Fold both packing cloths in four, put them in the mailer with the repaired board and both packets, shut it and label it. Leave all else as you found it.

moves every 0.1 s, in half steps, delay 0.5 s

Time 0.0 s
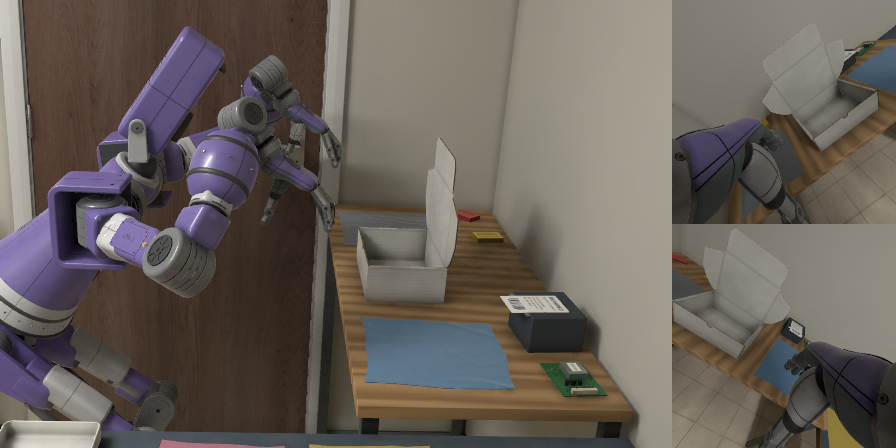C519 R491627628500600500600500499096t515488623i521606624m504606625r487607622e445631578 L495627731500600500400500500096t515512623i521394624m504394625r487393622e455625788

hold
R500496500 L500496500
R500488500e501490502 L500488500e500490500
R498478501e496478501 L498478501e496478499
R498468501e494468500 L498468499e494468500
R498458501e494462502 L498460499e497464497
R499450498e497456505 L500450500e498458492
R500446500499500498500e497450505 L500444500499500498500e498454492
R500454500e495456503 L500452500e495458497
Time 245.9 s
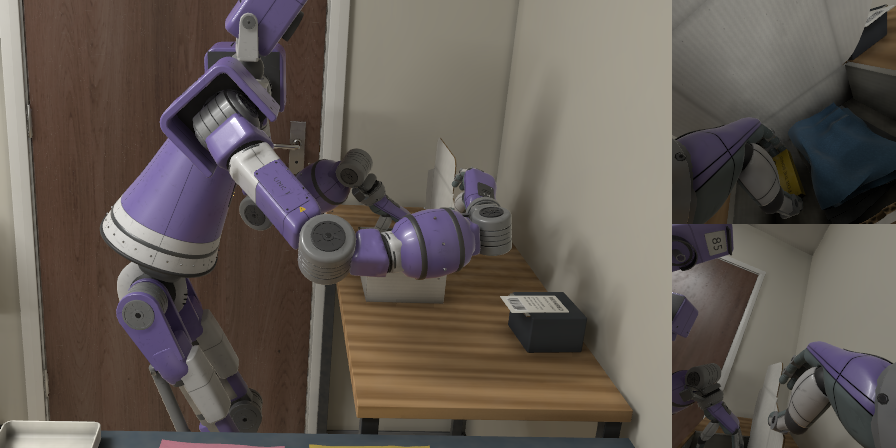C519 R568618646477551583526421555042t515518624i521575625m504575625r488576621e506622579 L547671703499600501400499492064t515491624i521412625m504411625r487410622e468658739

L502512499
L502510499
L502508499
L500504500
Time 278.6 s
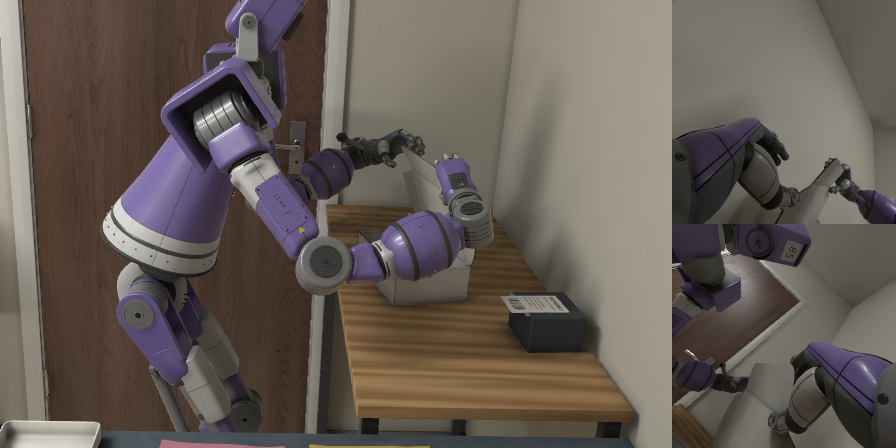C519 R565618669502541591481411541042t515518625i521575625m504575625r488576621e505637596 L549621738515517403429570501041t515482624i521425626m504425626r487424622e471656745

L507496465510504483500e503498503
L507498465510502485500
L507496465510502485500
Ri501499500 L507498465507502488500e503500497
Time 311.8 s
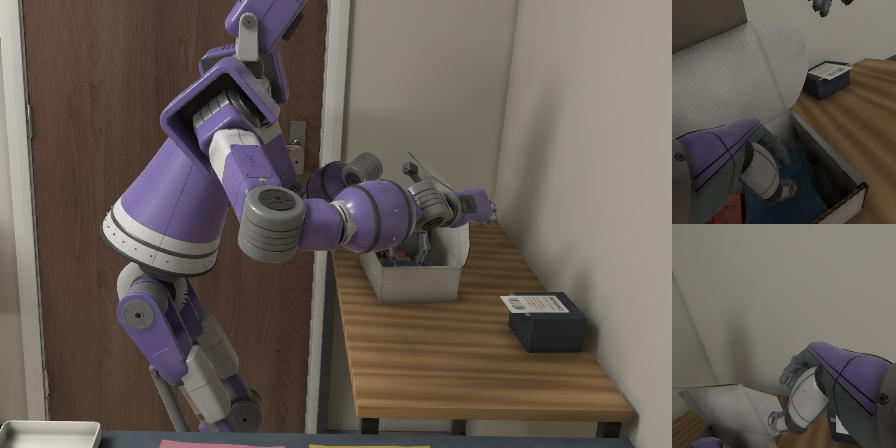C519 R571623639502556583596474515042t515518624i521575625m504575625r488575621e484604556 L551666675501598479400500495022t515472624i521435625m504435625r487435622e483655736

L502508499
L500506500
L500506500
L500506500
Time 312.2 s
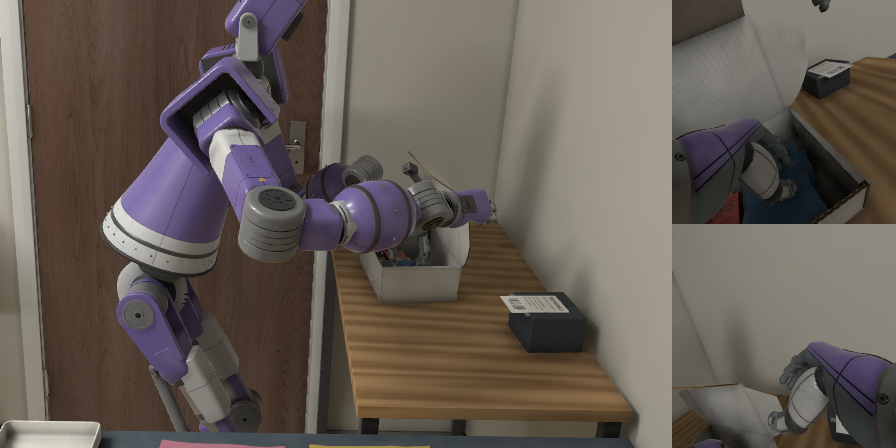C519 R571623639502556583596475515042t515518624i521575625m504575625r488575621e484604556 L551668675501598480400500495022t515472624i521435625m504435625r487435622e483655736

L498508501
L498508501
L500508500
L502508499
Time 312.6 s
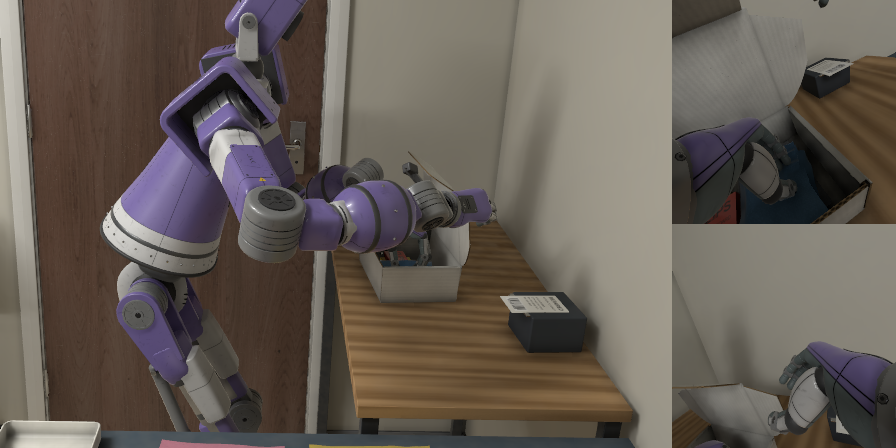C519 R571623639502556583596474515042t515518624i521575625m504575625r488575621e484604556 L552669675501598479400500495022t515472624i521435625m504435625r487435622e482655736

L500500500
Lr500499500
hold
Lm499499501
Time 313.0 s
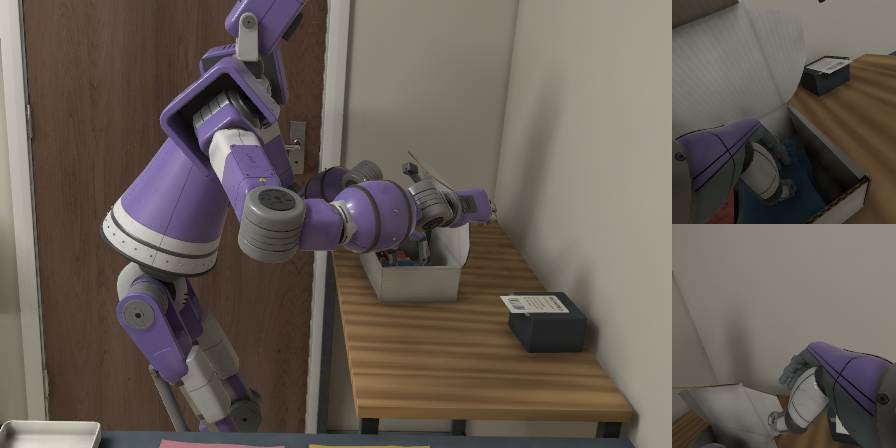C519 R571623639502556583596474515042t515518624i521575625m504575625r488575621e484604556 L551671675501598479400500495022t515472624i521435625m504435625r487435622e481656736

hold
hold
L502500501500498500500
L505500503500496500500
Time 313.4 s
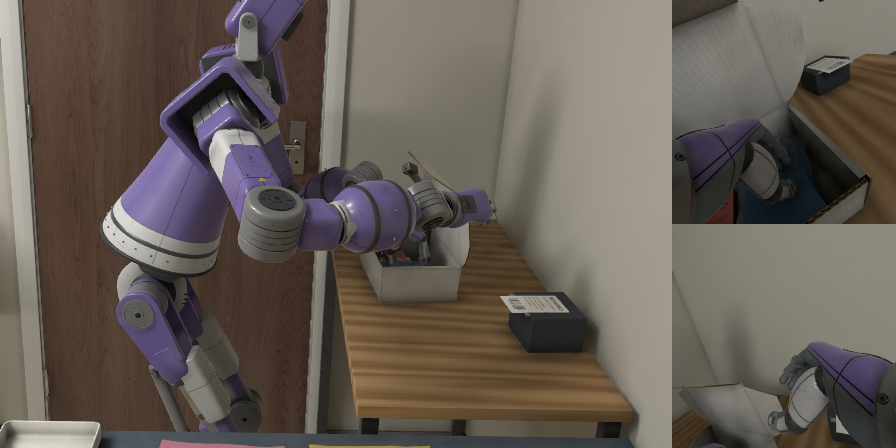C519 R571623639502556583596475515042t515518624i521575625m504575625r488575621e484604556 L552671675501598480400500495022t515472624i521435625m504435625r487434621e481656736

L507502504500496500500
L507502502500496500500m501499500
L507500502498494501500
L507500502
L504500501500498500500
Lm500499501
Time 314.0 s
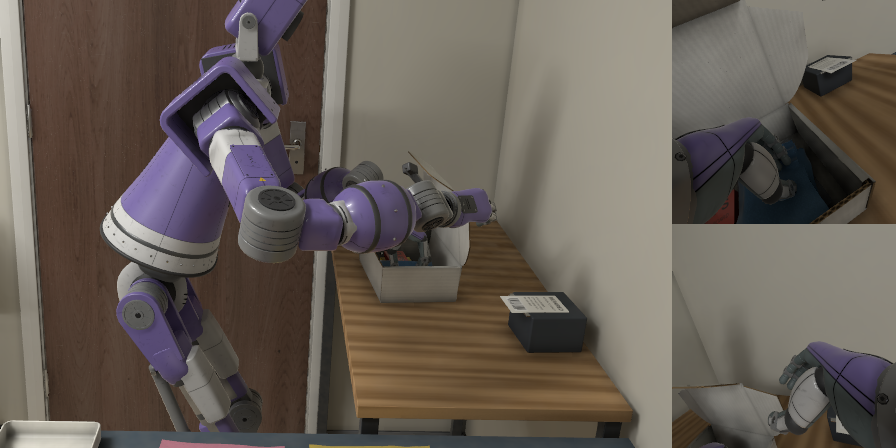C519 R571623639502556583596474515042t515518624i521575625m504575625r488575621e484604556 L552671675501598480400500494022t515472624i521435625m503435625r487434621e482656736

hold
Lm499500500
hold
hold
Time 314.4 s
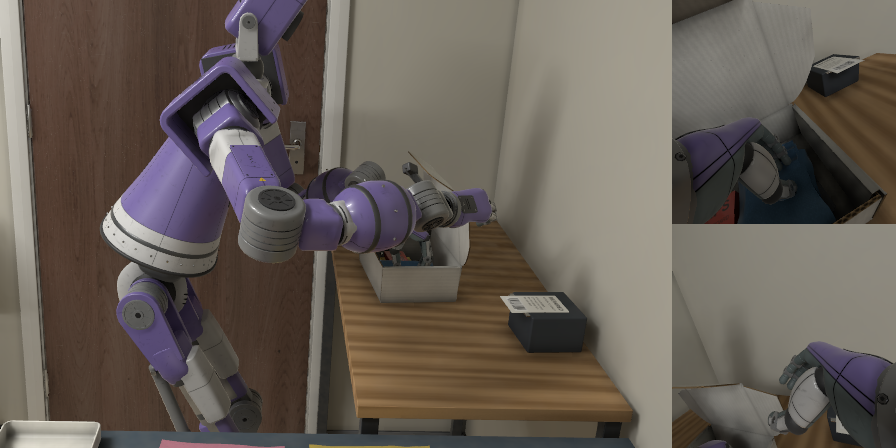C519 R571623639502556583596474515042t515518624i521575625m504575625r488575621e484604556 L554671676502598479400500490022t515472624i521435625m504435625r487434621e482656735

L502500501500498500500
L505500503500496500500
L505500503500494500500
L505500503
L505502505500496500500e505498505
L505500505500496500500e509496510
L503500503500496500500e506496509
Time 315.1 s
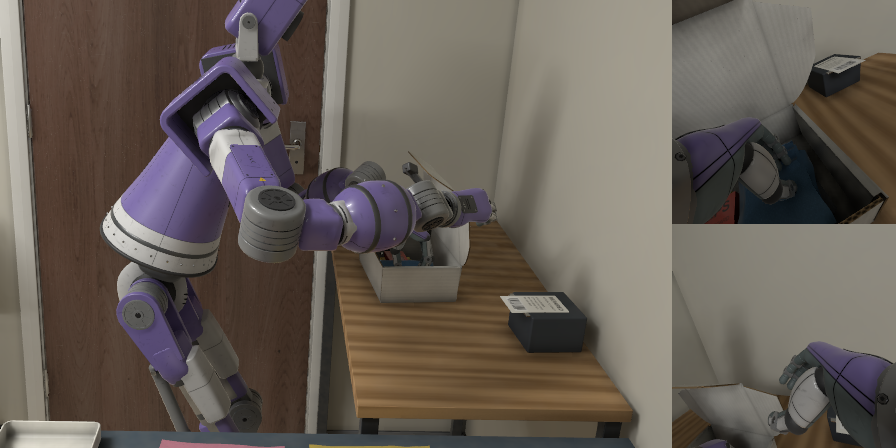C519 R571623639502556583596474515042t515518624i521575625m504575625r488575621e484604556 L554671676502598479401500489022t515472624i521435625m503434625r487434621e482656735

hold
hold
L500488500
L502474501t500499500
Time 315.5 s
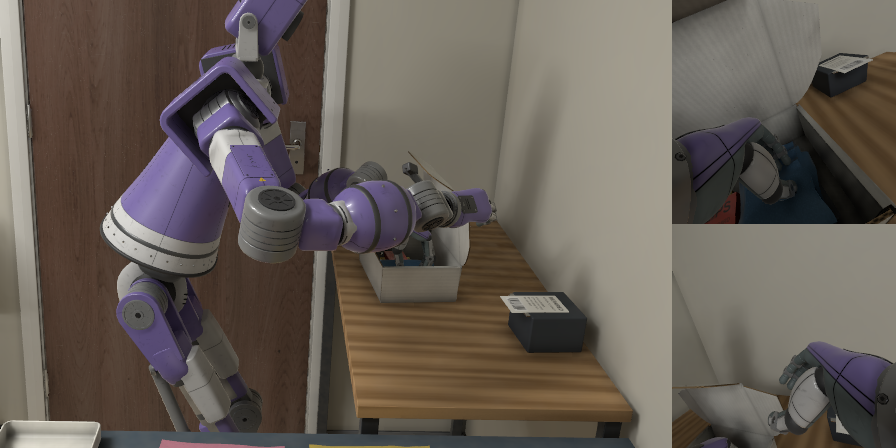C519 R571623639502556583596475515042t515518624i521575625m504575625r488575621e484604556 L555671677503598479401500486022t515472624i521435625m503434625r487434621e483656735

L500460508495502497500
L496450518491502496500
L487450528487500497500
L481454538484500496500
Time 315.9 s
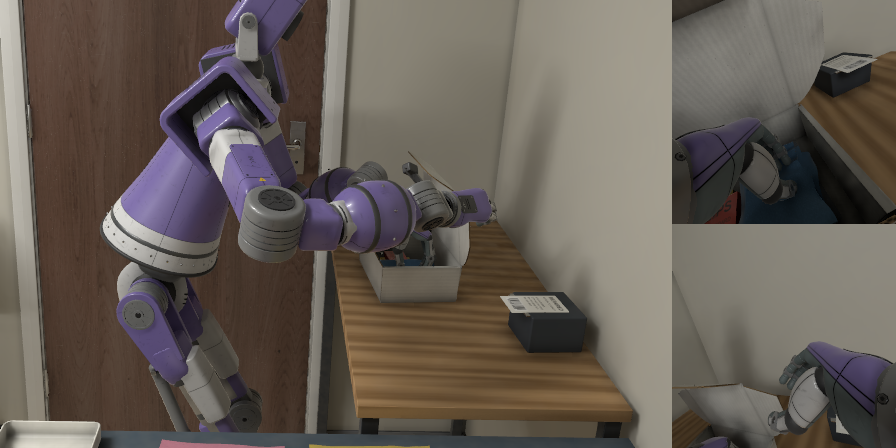C519 R571623639502556583596474515042t515518624i521575625m504575625r488575621e484604556 L555671677503598479401500485022t515472624i521435625m503434625r487434621e484655736

L479460545482502494500
L479462547482502494500
L480466551482502494500
L483470554482502494500
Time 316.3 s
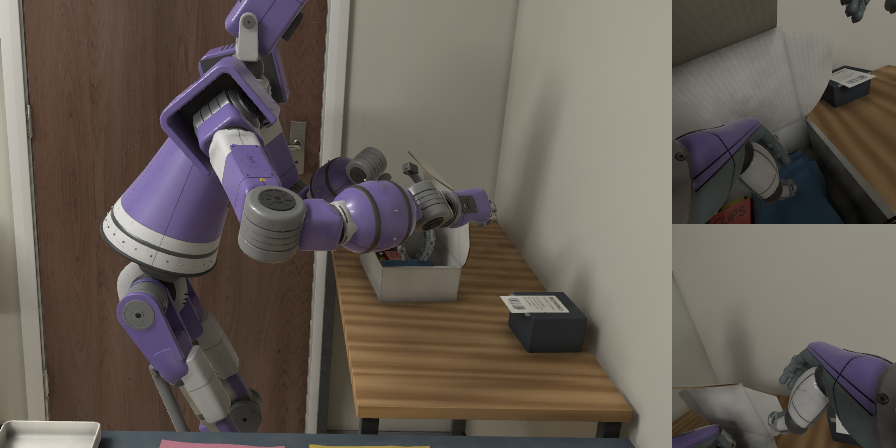C519 R571623639502556583596474515042t515518624i521575625m504575625r488575621e484604556 L555661679505597475401501485021t515471624i521435625m503434625r487434621e485654736

L484474558482500496500
L486476557482500496500
L489476559482500494500
L490476556482502494500
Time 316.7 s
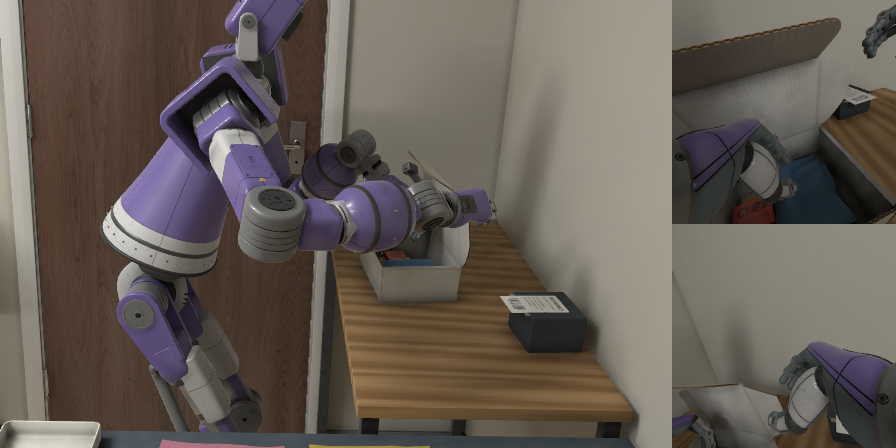C519 R571623639502556583596474515042t515518624i521575625m504575625r488575621e484604556 L551652688508592462401503486021t515471624i521435625m503434625r487434621e479654744

L492476556482502494500
L492478558482500496500
L497478559482500496500
L499476558484502494500
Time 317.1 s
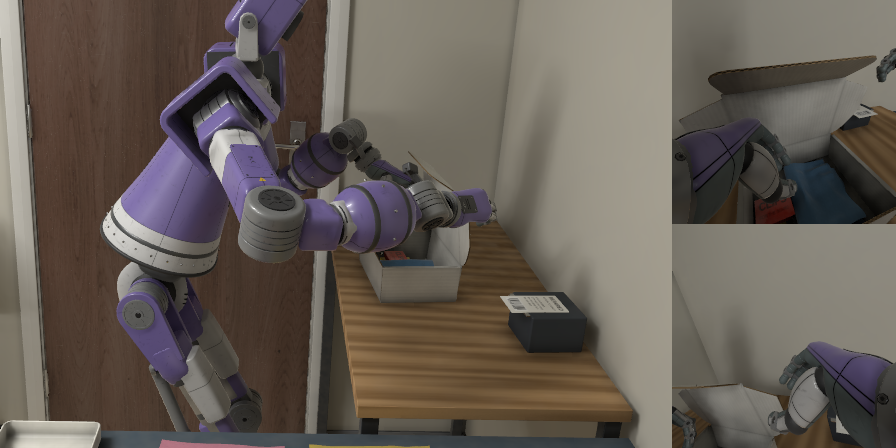C519 R571623639502556583596474515042t515518624i521575625m504575625r488575621e484604556 L548646700511586450401505486021t515471624i521435625m503434625r487434621e470653755

L499472558486500495500
L499472558489500497500
L501470558489500497500
L503470557489500499500
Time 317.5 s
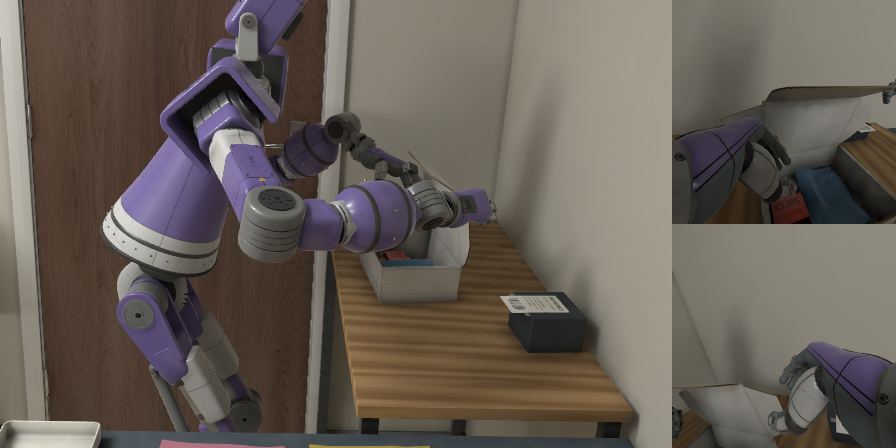C519 R571623639502556583596474515042t515518624i521575625m504575625r488575621e484604556 L546641712513578439401506486021t515471624i521435625m503434625r487434621e460649763

L505470557491500498500
L507472556491502496500
L510472553489502497500
L515468550486500495500
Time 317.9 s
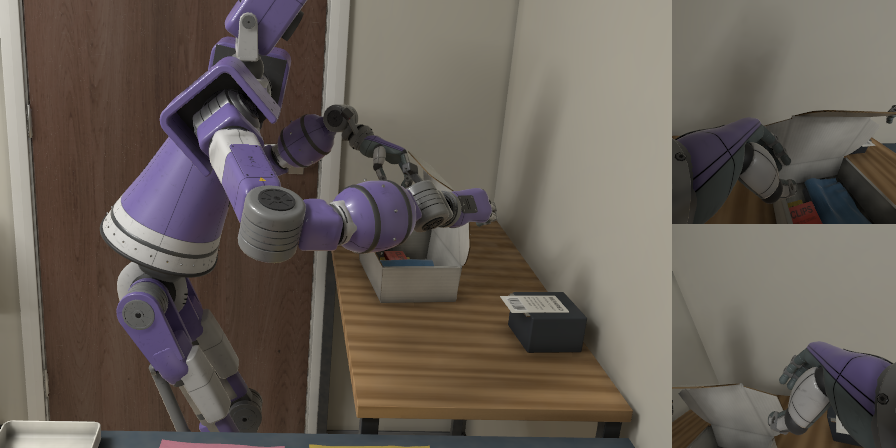C519 R571623639502556583596474515042t515518624i521575625m504575625r488575621e484604556 L546635724516572432401508486021t515471624i521435625m503434625r487434621e454645769

L529472538489500497500
L541478529491500496500
L546486519493500498500
L544492511494500500500
